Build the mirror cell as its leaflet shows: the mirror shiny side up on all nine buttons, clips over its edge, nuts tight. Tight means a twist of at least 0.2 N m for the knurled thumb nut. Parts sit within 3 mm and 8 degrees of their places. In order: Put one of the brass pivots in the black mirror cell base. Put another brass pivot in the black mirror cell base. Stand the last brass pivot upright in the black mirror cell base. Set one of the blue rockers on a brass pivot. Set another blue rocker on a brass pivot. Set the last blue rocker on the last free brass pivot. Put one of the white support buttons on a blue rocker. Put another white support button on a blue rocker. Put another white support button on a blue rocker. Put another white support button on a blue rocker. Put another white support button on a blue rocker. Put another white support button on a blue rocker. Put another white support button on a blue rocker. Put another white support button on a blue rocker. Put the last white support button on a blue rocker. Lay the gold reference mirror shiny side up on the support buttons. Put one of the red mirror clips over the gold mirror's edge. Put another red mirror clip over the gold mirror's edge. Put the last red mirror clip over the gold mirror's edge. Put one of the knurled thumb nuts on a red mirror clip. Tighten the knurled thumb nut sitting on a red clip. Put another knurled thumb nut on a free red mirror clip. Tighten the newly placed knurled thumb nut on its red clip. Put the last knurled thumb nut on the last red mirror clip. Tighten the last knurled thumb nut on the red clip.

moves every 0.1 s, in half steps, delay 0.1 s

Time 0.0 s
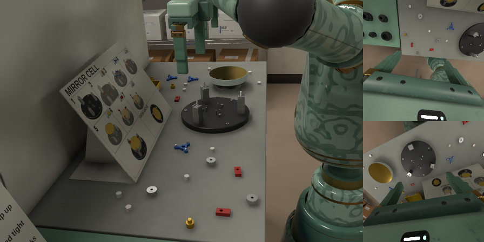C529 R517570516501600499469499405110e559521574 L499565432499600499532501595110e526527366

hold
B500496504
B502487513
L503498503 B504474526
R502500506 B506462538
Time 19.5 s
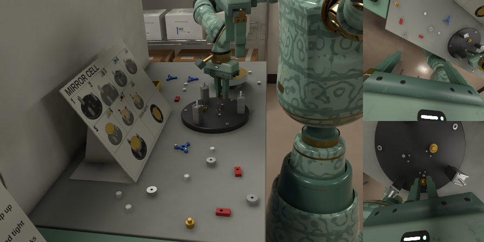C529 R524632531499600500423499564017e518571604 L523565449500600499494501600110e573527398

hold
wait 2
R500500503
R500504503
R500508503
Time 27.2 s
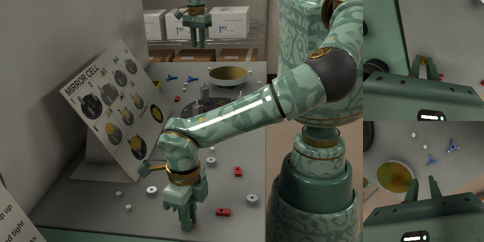C529 R509609604499600499423500564027e560554658 L491647401500600499545501589017e559565399

L510466531500506500500
L517464561500512500500
L522472596500518500500e506480495
L526482616502522499500e496484501
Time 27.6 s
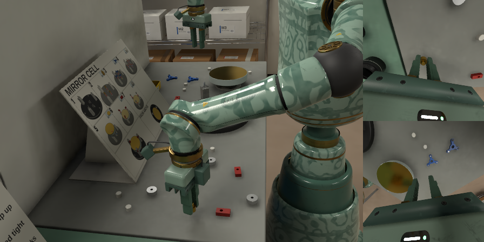C529 R509609604499600499423500564027e560554658 L493640410499600498550502587017e561562397

L531488625502524499500e491490505
L533490625502526499500e480494511
L533488628502526499500
L532488630502524499500
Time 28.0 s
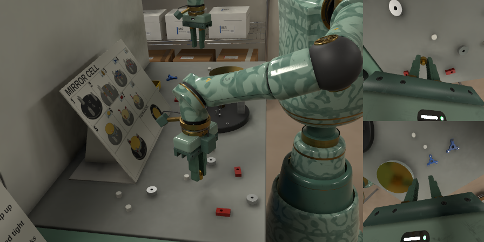C529 R509609604499600499423500564027e560554658 L500638435499600499565502576017e560559398

L527488628502524499500
L529488626502526499500
L531488625502526499500
L532488624500524500500
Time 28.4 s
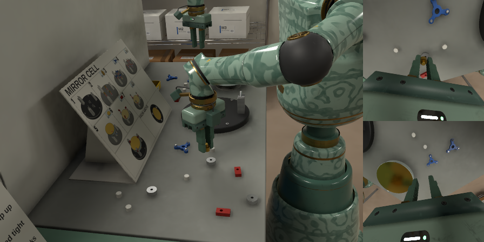C529 R508609604499600499423500564027e560554658 L506635462499600499577502564017e550559405

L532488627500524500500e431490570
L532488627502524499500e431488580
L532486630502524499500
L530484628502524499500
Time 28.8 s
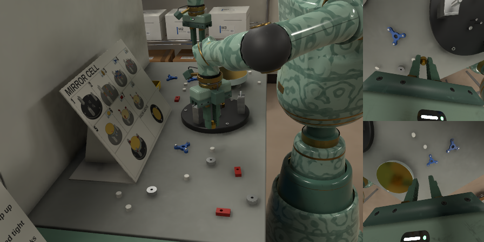C529 R508609604499600499423499564027e560554658 L513633488499600499587501549017e536557419

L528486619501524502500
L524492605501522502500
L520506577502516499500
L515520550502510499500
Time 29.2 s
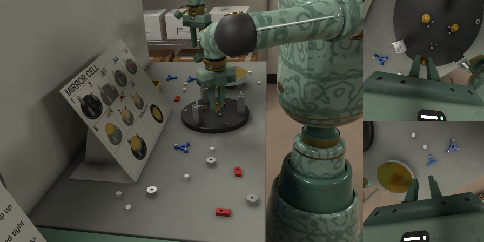C529 R508609605499600499423499564027e560554658 L519631512499600499594502534017e525556440

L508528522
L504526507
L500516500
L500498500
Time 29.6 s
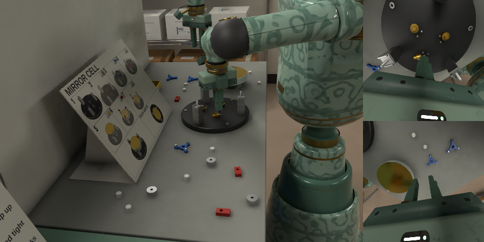C529 R508609604499600499423499564027e560554658 L520636517499600499595501532000e523559447

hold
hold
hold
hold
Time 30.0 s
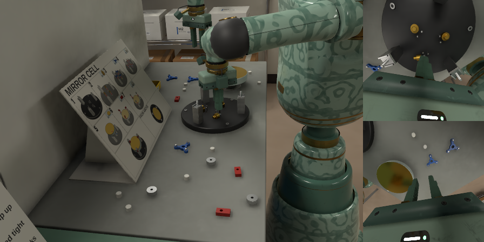C529 R509609604499600499423500564027e560554658 L520635517499600500595501532000e523559447

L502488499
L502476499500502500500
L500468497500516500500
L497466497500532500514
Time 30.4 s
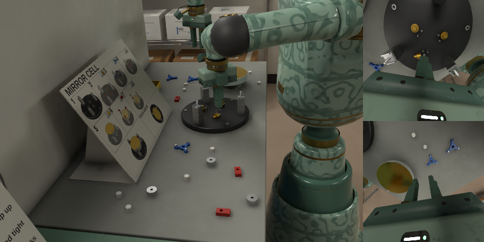C529 R509609604499600499423500564027e560554658 L520632517499600500595501530000e523558446

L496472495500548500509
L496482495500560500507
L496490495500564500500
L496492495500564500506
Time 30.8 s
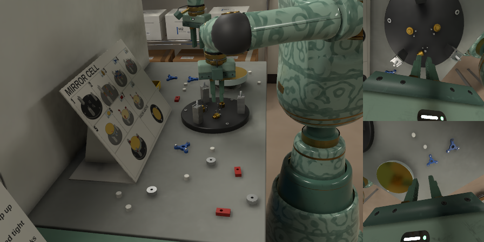C529 R509609604499600499423500564027e560554658 L520627516499600500600501493013e523556444

L496494495500560500500
L496496495500554500504
L496500495500544500500
L497500497500534500503
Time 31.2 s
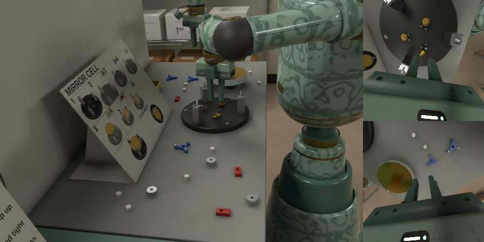C529 R509609604499600499423500564027e560554658 L519626514499600501589501454023e524558443

L497500497500528500500
L497500497500526500500
L499502496500524500500
L499506496500524500500
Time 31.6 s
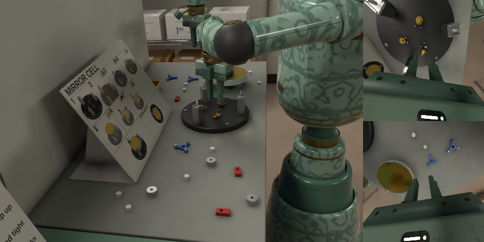C529 R509609604499600499423500564027e560554658 L518627513500600501577501436026e524560442

L499510498500524500500
L499512498500524500500
L499518498498516501500
L500522500498508501500
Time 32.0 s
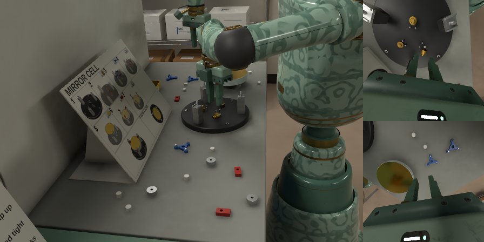C529 R508609604499600499423500564027e560554658 L518629513500600501565501424026e524563441

L503516500
hold
hold
hold
hold
